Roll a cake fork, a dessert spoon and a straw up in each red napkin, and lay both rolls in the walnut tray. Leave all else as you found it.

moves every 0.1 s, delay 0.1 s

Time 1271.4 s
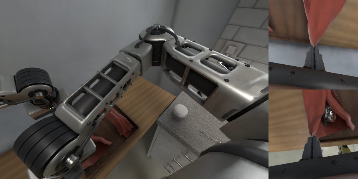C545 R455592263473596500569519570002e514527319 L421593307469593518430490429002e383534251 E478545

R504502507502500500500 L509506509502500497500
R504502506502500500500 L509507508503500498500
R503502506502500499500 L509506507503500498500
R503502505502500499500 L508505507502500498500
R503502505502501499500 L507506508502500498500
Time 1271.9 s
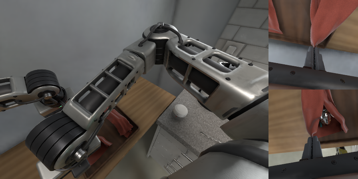C545 R457593266474597503569516571002e515526320 L425596312473594522430497429002e385536254 E478545

R503502505502501499500 L506508508502500497500
R503502504502500499500 L507509506502500497500
R503502504503500499500 L507508506503500498500
R503502505503500499500 L506508506503500498500
R502503505502500499500 L506508506502500498500
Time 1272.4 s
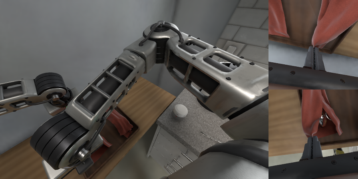C545 R459594269476597508570511571002e515525320 L429600316477594526430503429002e387539256 E478545

R501503505502500499500 L506508507503500497500
R501503505502500499500 L505507506503500497500
R501503504502500499500 L505506505503500497500
L504504504
R500501501501500500500 L502503502501500499500
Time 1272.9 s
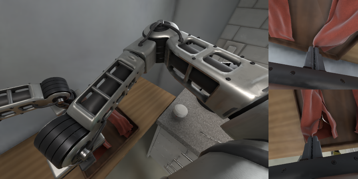C545 R459596271478597511570508571002e515525320 L432604319481593530430509429002e387542256 E478545

L501502501
hold
R500500500
hold
hold
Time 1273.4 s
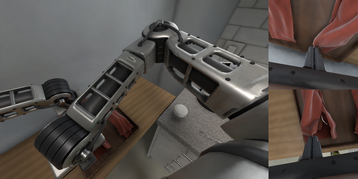C545 R459596272478597512570507572002e515525320 L432605319482593531430510429002e387542256 E478545

hold
hold
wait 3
L500498501501500499500
L500495501
L500492502501500499500
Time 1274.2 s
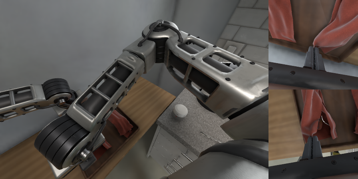C545 R459596272478597512570507571002e515525320 L432604319483593532431511429002e387542256 E478545

L500491503502500498500
L500491503503500497500
L501491502503500497500
L500492501503500497500
L499494500503500497500
